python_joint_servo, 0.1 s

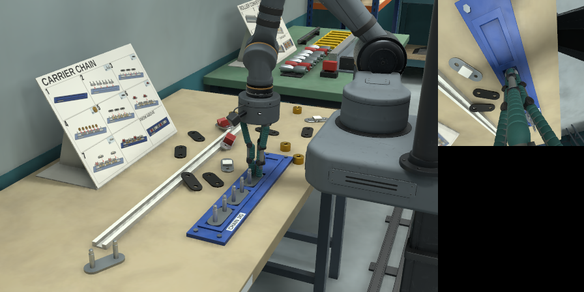R joints 81 -98 34 136 -2 12 80, 340 -78 879, 1 1 -100, -93 -37 -1, 9. Torso joints 799. Base. Camera -92 1107 1471, 38 -84 -39, -91 -41 0
arm.servo_j([1.419, -1.707, 0.585, 2.368, -0.027, 0.210, 1.402])
arm.gripper.move(0.009)
torso.move(0.799)
base.move(0.000, 0.000, 0.000)

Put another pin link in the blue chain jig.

arm.servo_j([1.419, -1.708, 0.585, 2.369, -0.026, 0.209, 1.403])
arm.gripper.move(0.026)
